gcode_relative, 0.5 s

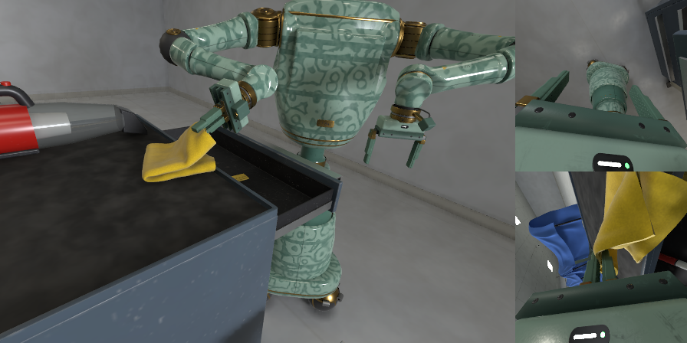R 527 -341 1050, 72 -55 -42, -33 25 -91, 6. L 360 149 954, 0 0 -100, 0 -100 0, 110. Camera 1074 -196 1241, -89 -2 -45, -6 100 8

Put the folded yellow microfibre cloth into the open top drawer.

T1 G91 G1 X11.0 Y-29.7 Z29.8 A3.7 B4.6 C0.2 S3.1
